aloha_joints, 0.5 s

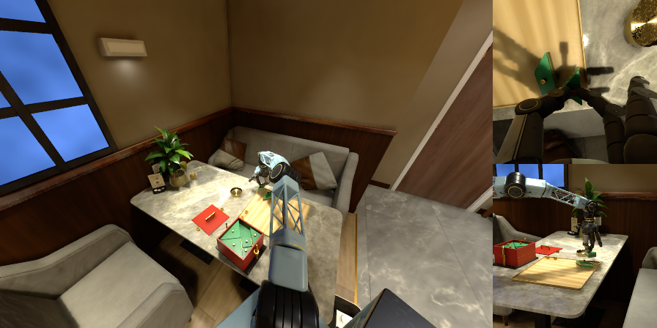R joints 50 80 37 39 -40 69 -37, 787 -582 111, 0 0 -100, 98 20 0, 8, tips 0 -18 175, 30 105 172, 0 13 178, -30 107 171. Torso joints 580. Base. Camera 12 150 1001, 67 -50 -55, -60 -80 0
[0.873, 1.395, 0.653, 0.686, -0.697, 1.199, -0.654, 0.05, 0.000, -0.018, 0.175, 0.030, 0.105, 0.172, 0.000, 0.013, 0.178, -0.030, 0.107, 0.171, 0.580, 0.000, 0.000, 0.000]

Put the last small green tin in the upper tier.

[0.970, 1.131, 0.639, 1.161, -0.670, 1.050, -0.210, 0.00, 0.000, -0.011, 0.173, 0.030, 0.109, 0.169, 0.000, 0.000, 0.172, -0.030, 0.109, 0.170, 0.579, 0.000, 0.000, 0.000]
